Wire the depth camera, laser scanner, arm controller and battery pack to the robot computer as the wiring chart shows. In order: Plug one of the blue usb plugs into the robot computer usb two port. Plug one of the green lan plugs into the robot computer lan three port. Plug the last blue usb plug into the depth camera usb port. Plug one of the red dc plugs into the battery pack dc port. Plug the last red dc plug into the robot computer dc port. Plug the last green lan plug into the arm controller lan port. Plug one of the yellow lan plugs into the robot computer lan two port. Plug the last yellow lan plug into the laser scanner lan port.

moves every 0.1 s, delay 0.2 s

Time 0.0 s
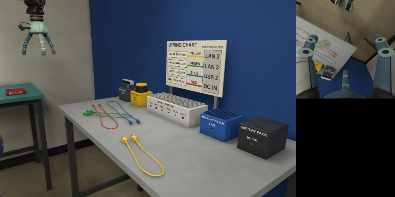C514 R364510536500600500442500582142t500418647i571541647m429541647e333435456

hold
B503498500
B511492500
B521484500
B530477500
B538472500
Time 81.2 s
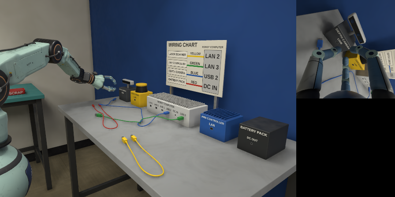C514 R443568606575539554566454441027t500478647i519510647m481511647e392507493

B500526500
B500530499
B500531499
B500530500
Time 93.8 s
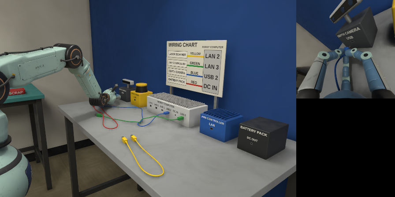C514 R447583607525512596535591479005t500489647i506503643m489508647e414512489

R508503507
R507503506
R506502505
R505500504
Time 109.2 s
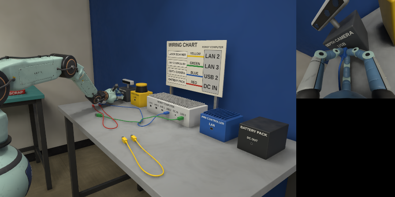C514 R453586615551519584522591466015t500483646i512507644m489510645e406523493

Rm496500501
R500500499t500501500m498500500
R500500496i499499500
R501500491
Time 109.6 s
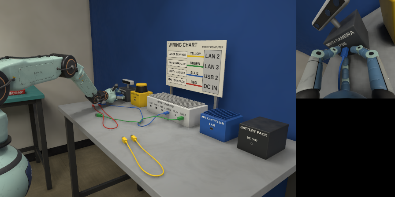C514 R453585615551519584522591466029t500478647i519511647m480510647e406523493

R502499484m500501500
R502496479
R498490476m501501500
R493484474m502500500
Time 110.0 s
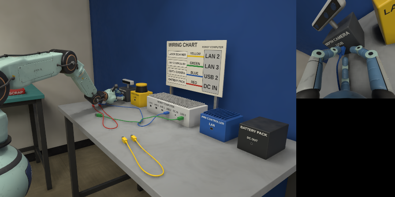C514 R453585609551519584522591466028t500478647i518511647m480511647e407518492

R488475476
R485469479
R485471484
R488478489
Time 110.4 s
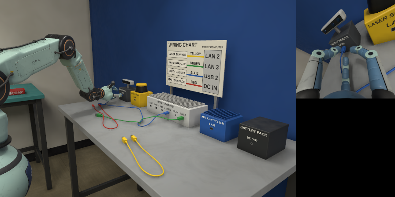C514 R449576599551519584522591466027t500478647i518510647m481511647e407503489

R494489495
hold
R500500500
hold
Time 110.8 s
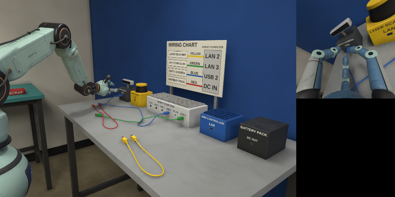C514 R445569594551519584522591466027t500478647i518510647m482511647e405491485

Ri501501500m499500500
Rt500490503i509505503m491505503
Rt500471505i527515505m474515505
Rt500453502i542524502m458524502
Rt500456497i542524496m458524496
Rt500472495i528516494m472516494
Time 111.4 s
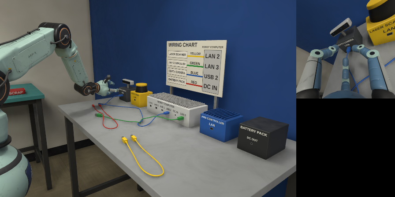C514 R445569594551519584522591466051t500466650i528516650m471516650e405491485

Rt500484496
Rm495503498
hold
Rt500501500
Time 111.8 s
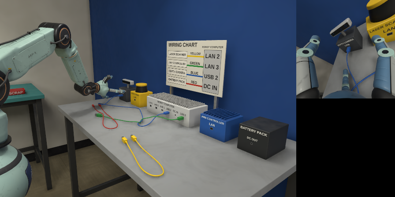C514 R445569594551519584522591466142t500420647i569540647m431540647e405491485

hold
Rt500501500 B500503500
B500508500
B500514500
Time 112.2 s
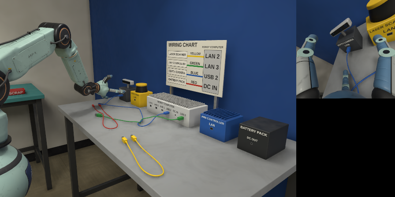C514 R445569594551519584522591466142t500418647i571541646m429541647e405491485

B500519500
B500524501
B500528501
B500531500
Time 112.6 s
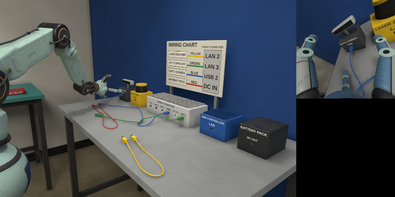C514 R442569599551519584522591466142t500418647i571541646m429541647e402491490

B500533500
B500535500
B500535501
B500535501
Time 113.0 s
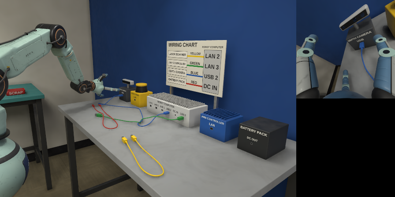C514 R434569610551519584522591466142t500418647i571541646m429541647e394491501

B500535500
B500533500
B499530500
B499527500
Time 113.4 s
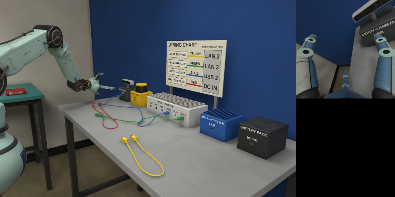C514 R425569623551519584523591466142t500418647i571541646m429541647e385491513

B500523500
B500519501
B500514501
B500508500
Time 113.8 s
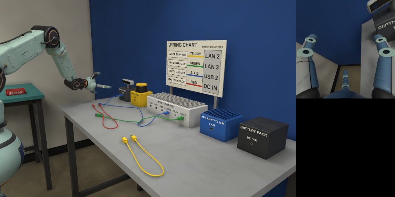C514 R417569633551519584523591466142t500418647i571541646m429541647e377491523

hold
hold
hold
hold
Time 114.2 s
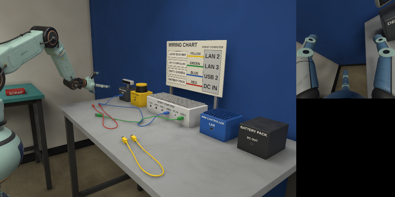C514 R415569636551519584523591466142t500418647i571541646m429541647e375491526

hold
hold
hold
R500498498498497497500t500507500i493496500m506497500
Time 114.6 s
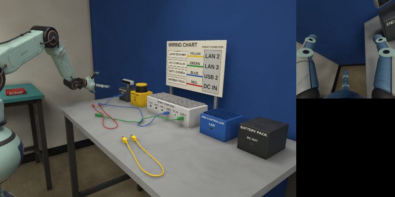C514 R415569636551519584523591466142t500418647i571541646m429541647e375491526

R500495495495493494500t500512500i489494500m511494500
R502493489492489491500t500511500i490494500m510494500
R503492483490486488500t500509500i490495500m509495500
R503492476487483485500t500506500i490494500m510494500
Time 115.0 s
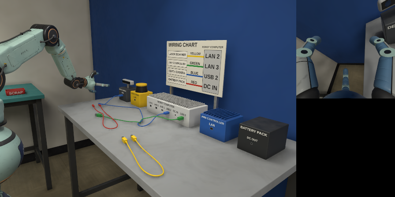C514 R415567634546520586531588463128t500428647i562535647m438536647e376489525

R504493469485481483500t500505500i490494500m510494500
R504497464484480483500t500505500i490494500m510495500
R504501460484480482500t500507500i490494500m510494500
R504502457484480482500t500508500i490494500m510494500
